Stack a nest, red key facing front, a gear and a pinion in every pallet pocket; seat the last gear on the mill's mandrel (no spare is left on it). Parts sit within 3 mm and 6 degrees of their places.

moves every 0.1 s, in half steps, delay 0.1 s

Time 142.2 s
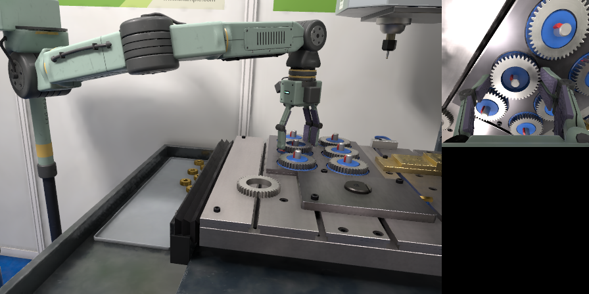C517 R549555449501600497587501550081e469501408

hold
hold
R500502500499498498510
R500502500499498498508
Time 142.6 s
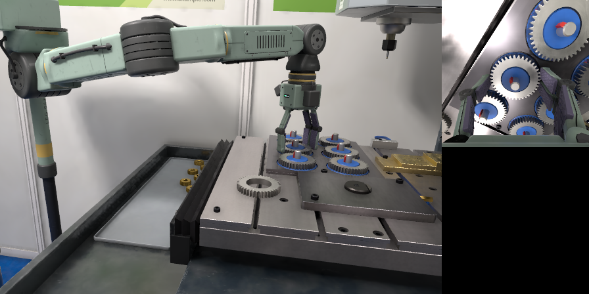C517 R549556449501600497587501550081e469502408

R500500500500500500500
hold
hold
hold
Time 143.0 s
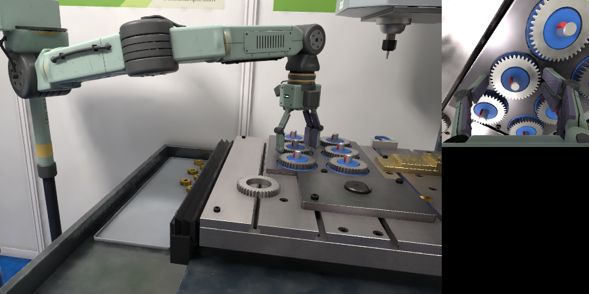C517 R549556449502600496587500550089e469502408

R498478501
R494458507
R473452530500502500500
R449464556502504499460
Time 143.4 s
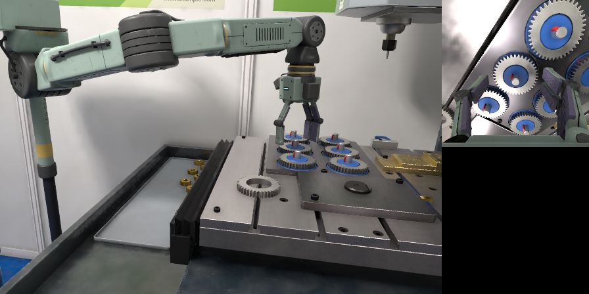C517 R548550450502600497587500550089e469500408

R434480573504508500460
R429494581507512502460
R429504583507512502462
R430506585507512502500
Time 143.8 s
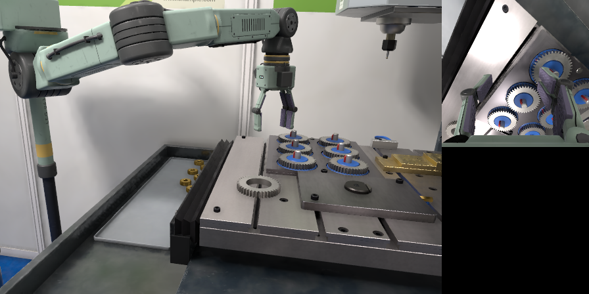C517 R532547467502600500590498543070e466496406

R432508584507514502500
R433514588507514502500
R438518588507514502500
R437522591507512502500
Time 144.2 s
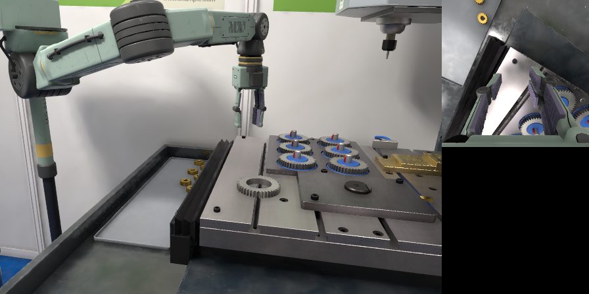C517 R518550486502600504594497534047e467495408

R440526590509512501500
R444528588510514503500
R449534590508514503500
R452538592507512502500
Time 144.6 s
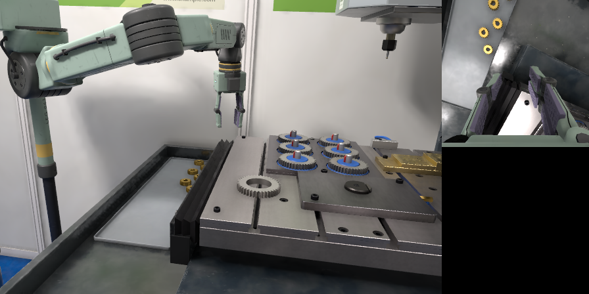C517 R507555502502600509597496526047e470496412

R454542593507512502500
R460546591509514501500
R463552592510514503500
R467554588508512503500
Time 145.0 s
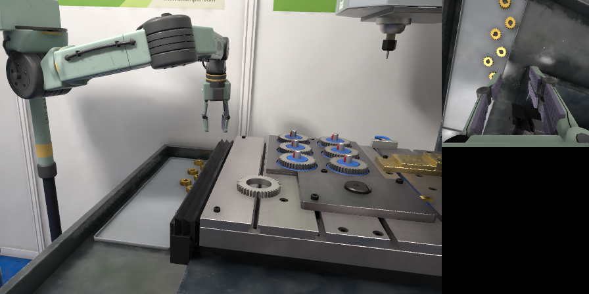C517 R498564521502599513599496516047e476499424

R470556589507512502500
R474560587509512501500
R476562587509512501500
R477562584507514502500
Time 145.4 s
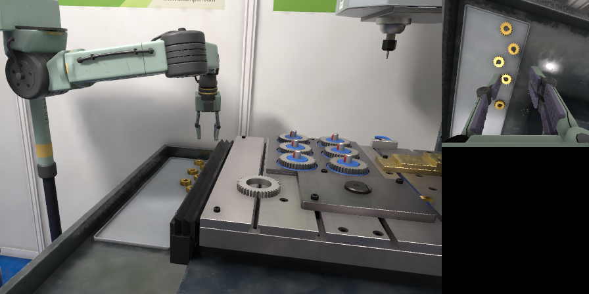C517 R491577540501598518600498507047e482505438

R475564585507514502500
R476566582507512502500
R479568574507510502500
R482568565507508502500
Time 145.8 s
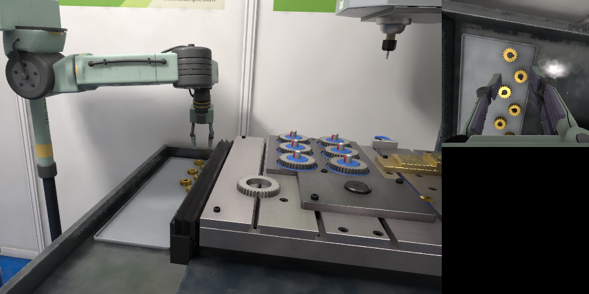C517 R486590557501598522600500498047e484513453

R488560546
R495546526
R500524511
R501508502
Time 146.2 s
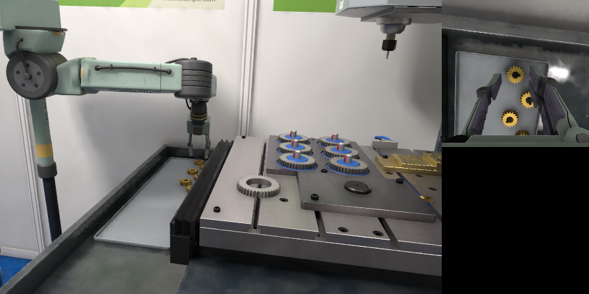C517 R484602566501597524600500495047e484521463

hold
hold
R500514500500498500500
R501530502500494500500
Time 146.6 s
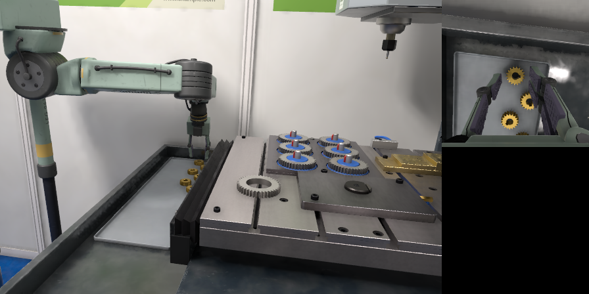C517 R484602566501597524600500495047e484522463

R501532502
R500522500
R500512500
R500508500
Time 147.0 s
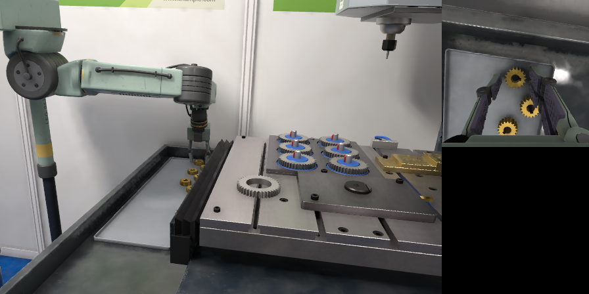C517 R483608566500597524600500498047e484525464

hold
hold
R500500500500500500479
hold
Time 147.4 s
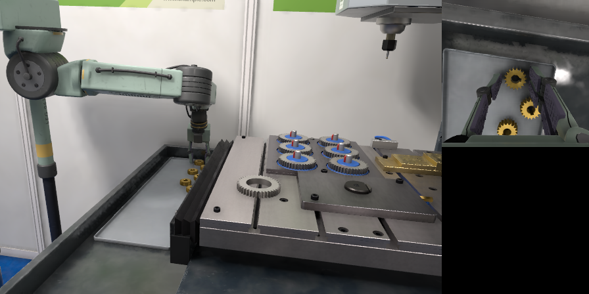C517 R484609566500597524600500498047e484525464

hold
hold
hold
hold
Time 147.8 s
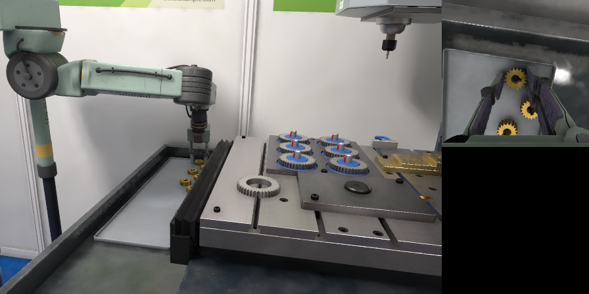C517 R484609566500597524600500498038e484525464

hold
hold
R499476498
R502450495500502500500
R511428479500516500500
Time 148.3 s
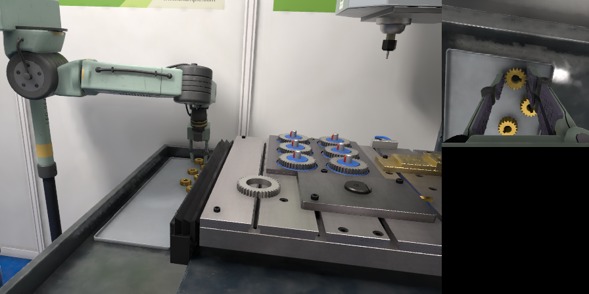C517 R484606566501597524600500497038e484524464

R518416459500532500500e502454454
R524418446500548500500
R528424440500560500500
R529428437498568501500
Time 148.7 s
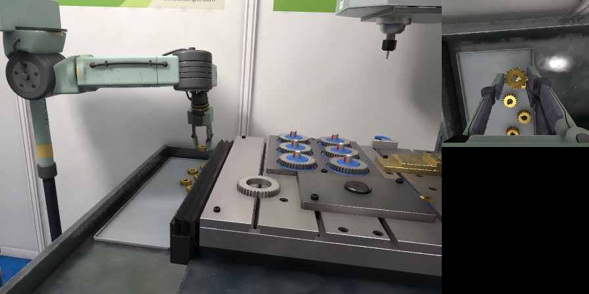C517 R488589557508597524596500471038e485515455

R527434438499568503500
R527436438501568502500
R530436433500570500500
R532438432498570501500
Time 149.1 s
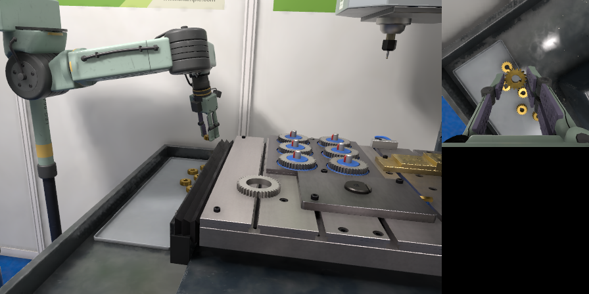C517 R495573542519597517565500424038e482501442

R532442434498570501500
R537444434498570501500
R540446431500570500500
R543452430500568500500e486484469
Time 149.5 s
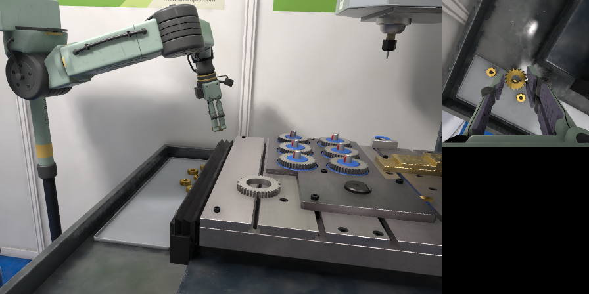C517 R502561528524597505519501402038e477491435

R548458430498568501500e494502472
R551462431498568501500e492496479
R552464430500570500500
R556468429499570498500
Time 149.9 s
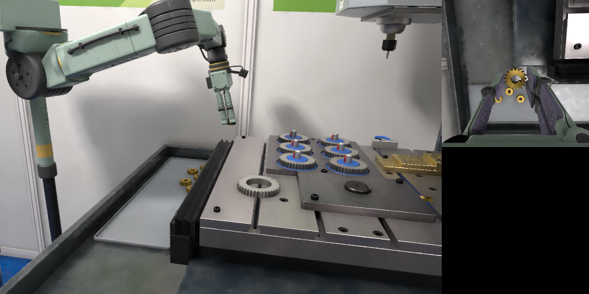C517 R511554515523597495476500403038e476491431

R559472430498568501500
R561476431498568501500
R560480434500568500500
R561484431499568498500
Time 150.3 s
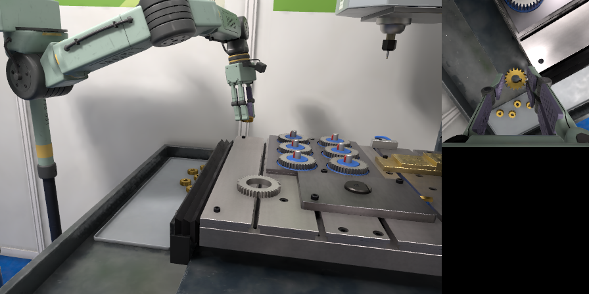C517 R524548500517597484431500427038e474487429

R564486432499568498500
R567488435497568499500
R566492438498566501500
R570496437499558498500
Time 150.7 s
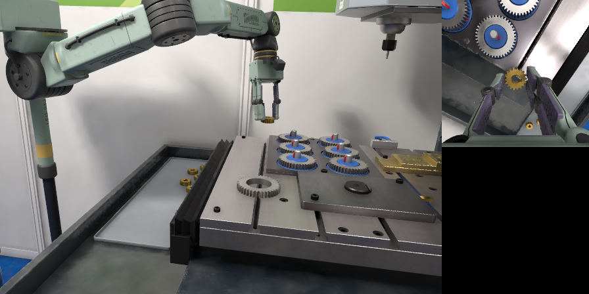C517 R538545486506597477405499470038e475487431

R571498434499548498500
R557498448499530498500
R542500464499514498500
R521500483
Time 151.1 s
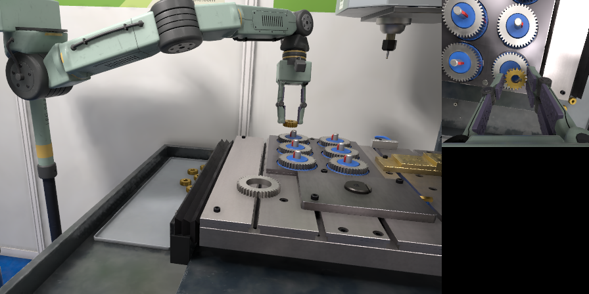C517 R551544474499597476400499501038e477491436

R507500495
hold
R500500500500500500500
R500500500
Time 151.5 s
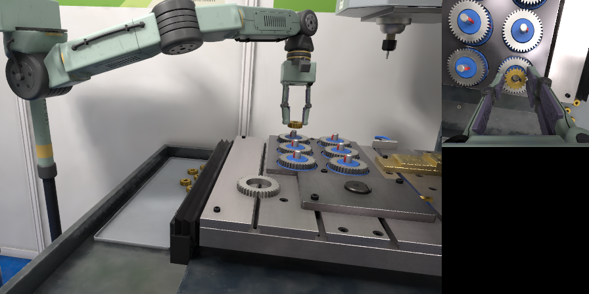C517 R553544472500597476400500501038e478491437

hold
R499508503
R499518503
R500524500
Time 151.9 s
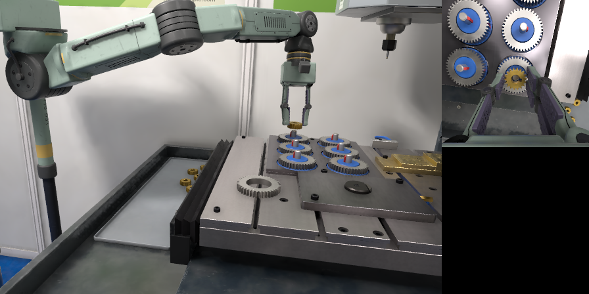C517 R553546473500597476400500501038e478492437

R500522500
R500520500
R500518500
R500512500
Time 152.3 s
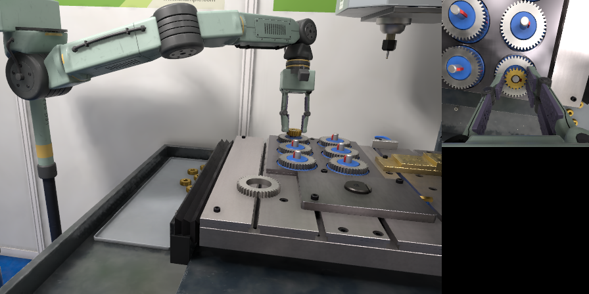C517 R553550473500597476400500501038e478494436

hold
hold
R500502500500500500514
hold
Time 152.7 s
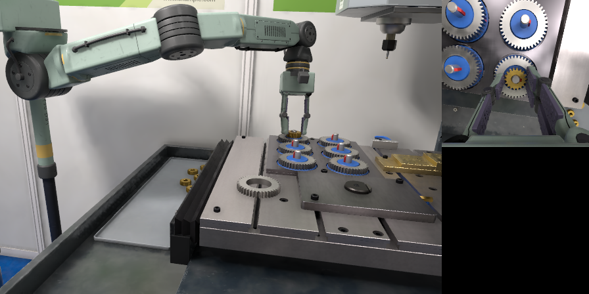C517 R553551473500597476400500501038e479494436

hold
hold
hold
hold
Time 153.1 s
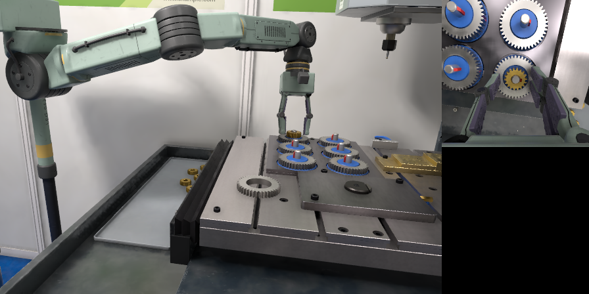C517 R553552473500597476400500501052e479494436

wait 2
R496476501
R486456508500498500500
R456456524500492500500
R423476540503484501495
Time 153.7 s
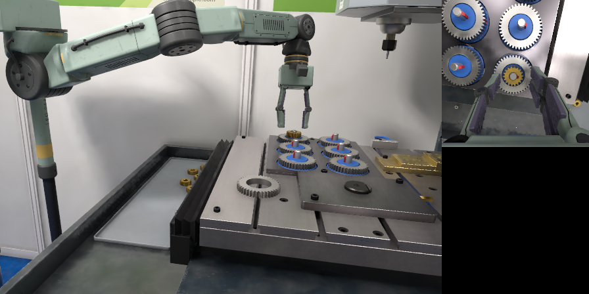C517 R548545475500597476400500499052e477490434

R405492549503474503500
R401502553504466505500
R402508553504464505500e484494463
R402516551505464502500
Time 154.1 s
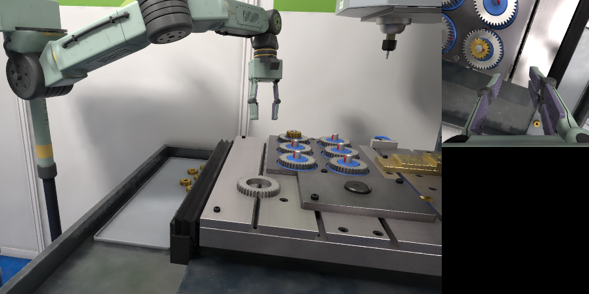C517 R528545485504598479403499476047e472485426

R401524549505462502500
R402530546504462505500
R404542546504462505500
R410554539503462503500
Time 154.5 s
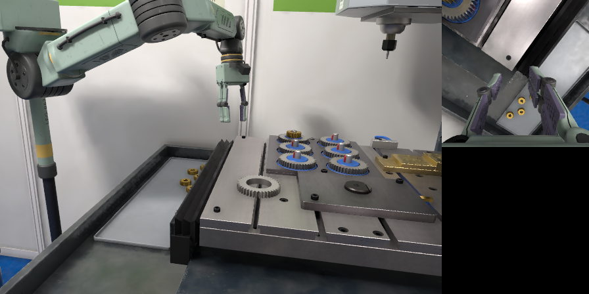C517 R510550494508598482411499454047e470485422

R418570532503462501500
R427580526503462501500
R437590520501462502500
R447596514501462502500e517550500
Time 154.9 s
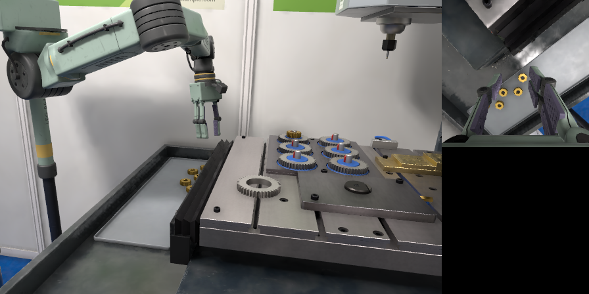C517 R493565500512598486428500431047e472490420

R453602512502462499500e517556500
R459606510502464499500
R468602506500468500500
R476598505499472498500
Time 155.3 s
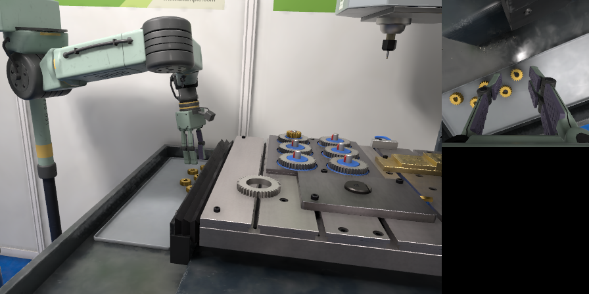C517 R484587502516598490449500414047e475501421

R486582503501482497500
R494554502502492499500
R498528501
hold
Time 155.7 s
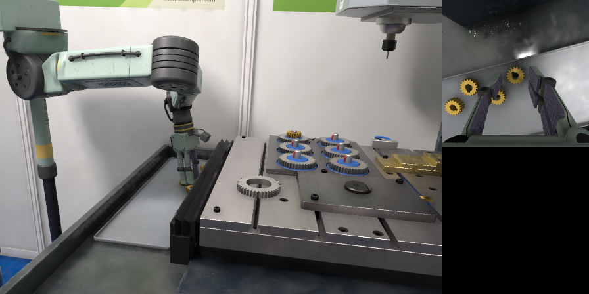C517 R481602503518598492459500409047e478509423

R500500500500500500500
hold
R502502499
R502514499
R500526500
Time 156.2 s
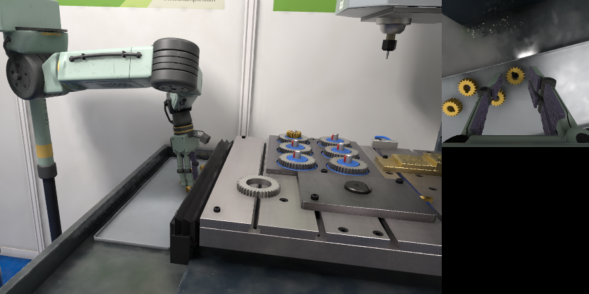C517 R481603503518598492459500409047e478511424

R500528500500502500500
R500522500
R500512500
R500506500
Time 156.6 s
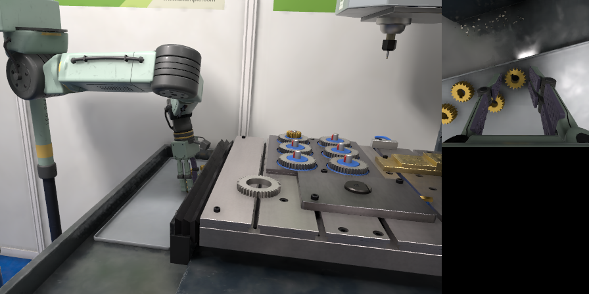C517 R481608503517598492458500409047e479514424

hold
R500502500
R500500500500500500479
R500500500
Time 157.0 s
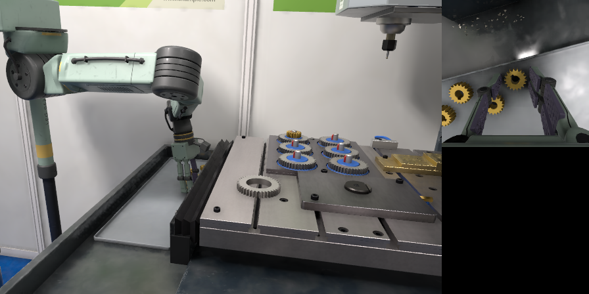C517 R481609503517598492458500409047e479514425

hold
hold
hold
hold
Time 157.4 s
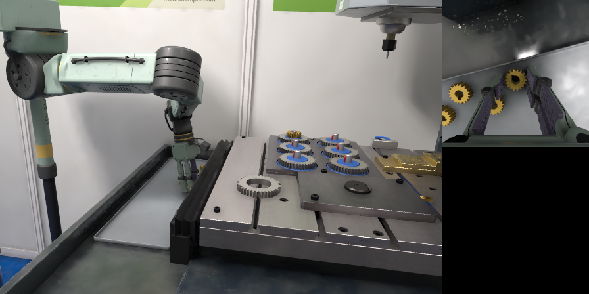C517 R481609503517598492458500409038e479514425

hold
hold
R500476500
R499448498500496500500
R502418495500484500500
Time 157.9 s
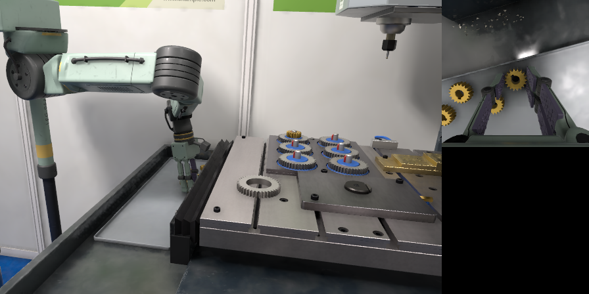C517 R481607503517598492458500409038e479513424

R505398490500470500500
R511390483500452500500
R514390475498436501500
R517394468498430501500
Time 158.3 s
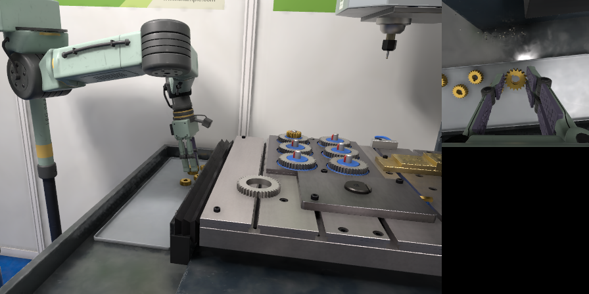C517 R482587501519598496478500402038e473500417

R519400460500428500500
R526404451500428500500
R532412445500428500500
R544422436500428500500
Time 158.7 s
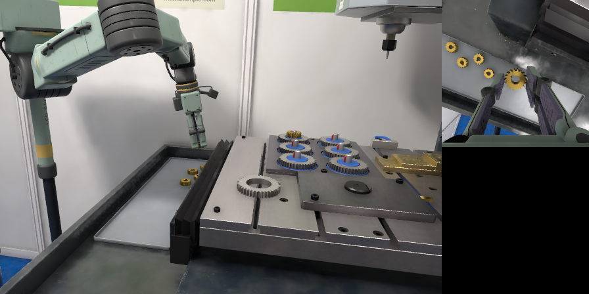C517 R486566493519598506530500404038e460492401

R552436429500428500500e452532442
R560450423498428501500e467546453
R566462421498428501500e479544467
R571470417500428500500
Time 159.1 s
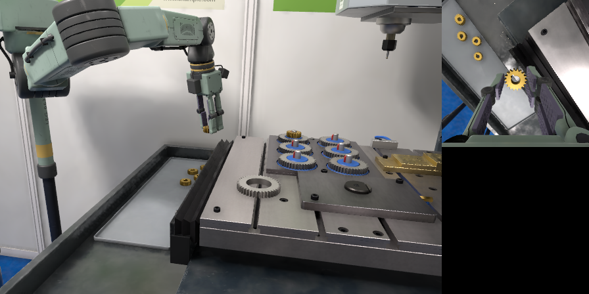C517 R498550476512598515578500437038e449500387

R573476416500428500500
R571484419497430499500
R575488417497428499500
R575492422499428498500
